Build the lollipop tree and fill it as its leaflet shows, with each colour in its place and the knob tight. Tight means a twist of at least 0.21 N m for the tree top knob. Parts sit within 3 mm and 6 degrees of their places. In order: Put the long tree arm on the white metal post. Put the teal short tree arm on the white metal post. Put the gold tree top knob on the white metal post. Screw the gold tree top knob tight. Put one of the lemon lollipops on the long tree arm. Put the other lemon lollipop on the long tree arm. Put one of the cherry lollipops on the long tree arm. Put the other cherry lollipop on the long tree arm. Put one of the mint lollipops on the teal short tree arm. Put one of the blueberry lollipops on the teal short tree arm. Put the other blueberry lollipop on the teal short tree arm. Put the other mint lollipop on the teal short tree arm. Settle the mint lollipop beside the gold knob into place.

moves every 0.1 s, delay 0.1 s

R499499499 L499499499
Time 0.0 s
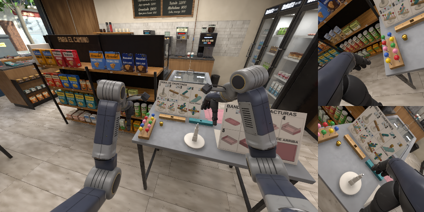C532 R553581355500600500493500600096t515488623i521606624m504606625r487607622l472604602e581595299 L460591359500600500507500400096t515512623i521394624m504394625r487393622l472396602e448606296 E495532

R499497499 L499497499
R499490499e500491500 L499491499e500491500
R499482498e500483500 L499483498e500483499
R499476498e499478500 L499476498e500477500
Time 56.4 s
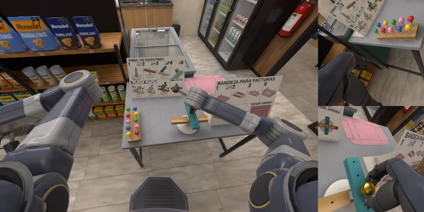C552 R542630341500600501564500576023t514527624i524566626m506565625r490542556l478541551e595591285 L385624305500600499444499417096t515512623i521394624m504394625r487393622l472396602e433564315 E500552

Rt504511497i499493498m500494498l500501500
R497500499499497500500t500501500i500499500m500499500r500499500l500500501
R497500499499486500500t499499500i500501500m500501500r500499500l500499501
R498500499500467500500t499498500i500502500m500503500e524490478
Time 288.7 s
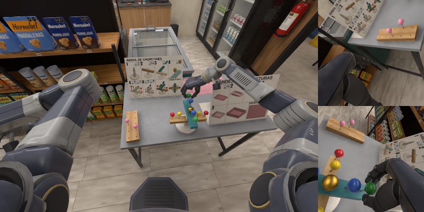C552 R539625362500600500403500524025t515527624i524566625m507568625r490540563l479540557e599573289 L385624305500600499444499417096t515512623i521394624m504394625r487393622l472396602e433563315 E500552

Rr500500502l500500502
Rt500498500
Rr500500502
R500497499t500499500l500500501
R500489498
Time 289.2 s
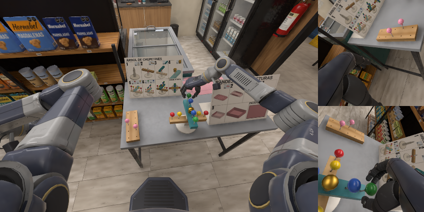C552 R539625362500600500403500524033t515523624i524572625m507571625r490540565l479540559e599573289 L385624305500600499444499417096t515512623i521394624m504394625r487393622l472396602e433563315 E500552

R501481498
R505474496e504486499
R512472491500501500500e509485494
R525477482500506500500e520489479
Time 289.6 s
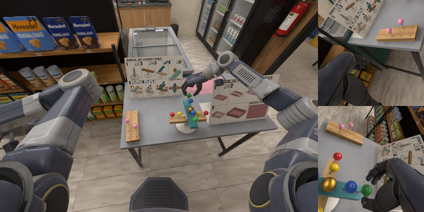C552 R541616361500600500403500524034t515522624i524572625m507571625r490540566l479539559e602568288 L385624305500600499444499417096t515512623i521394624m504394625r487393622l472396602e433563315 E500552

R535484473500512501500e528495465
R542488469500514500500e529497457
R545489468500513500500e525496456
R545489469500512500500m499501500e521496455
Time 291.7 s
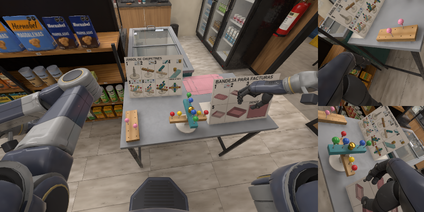C552 R592599326500600500427500569034t515522624i524572625m506572625r490540566l479539559e621563235 L385623305500600499444499417096t515512623i521394624m504394625r487393622l472396602e433563315 E500552

hold
hold
hold
hold
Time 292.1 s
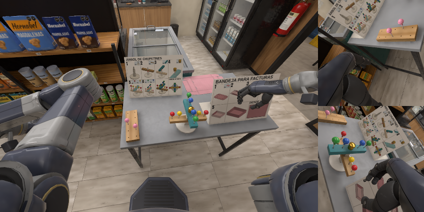C552 R592599326500600500427500569034t515522624i524572625m506572625r490540566l479539559e621563235 L385623305500600499444499417096t515512623i521394624m504394625r487393622l472396602e433563315 E500552

hold
hold
hold
hold
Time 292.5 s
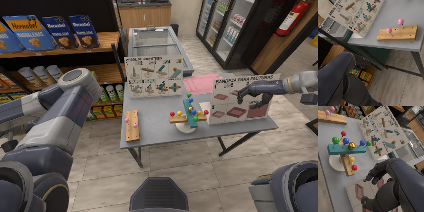C552 R592599326500600500427500569034t515522624i524572625m506572625r490540566l479539559e621563235 L385623305500600499444499417096t515512623i521394624m504394625r487393622l472396602e433563315 E500552

done
